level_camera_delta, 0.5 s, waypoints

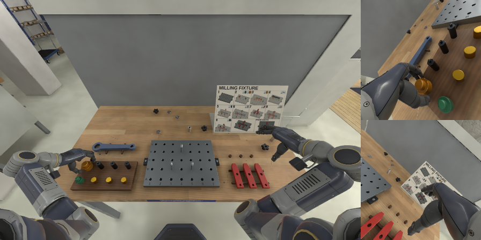R 355 460 304, -7 96 29, -23 -30 93, 96, tips 15 -12 123, 21 106 124, 4 106 125, -13 107 122, -28 104 102. L -476 637 299, 0 100 0, -50 0 -86, 53, tips 15 -13 124, 24 -81 125, 6 -80 125, -10 -40 66, -21 -39 60. Base. Head 0 46. Camera 1531, 0 72 70, 100 0 0

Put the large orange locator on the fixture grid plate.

R500500500t500500500i500500500m500500500r500500500l500500500 L500500500500500500472t500491500i500509500m501511500l500500500 B500500500
